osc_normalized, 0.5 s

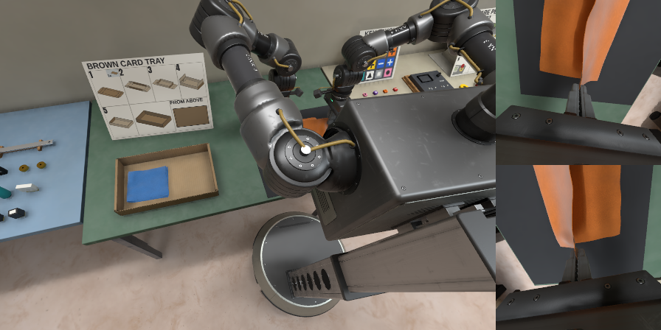R 441 -78 873, -13 -1 -99, 99 7 -13, 2. L 434 156 883, -13 -1 -99, -99 -7 13, 2. Base. Camera -106 390 1606, 47 -12 -88, -17 -98 4

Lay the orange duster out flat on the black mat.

[0.306, 0.032, -0.264, -0.014, 0.132, -0.005, 0.99, 0.354, 0.024, -0.304, -0.005, 0.134, 0.002, 1.00, 0.000, 0.000, 0.000]
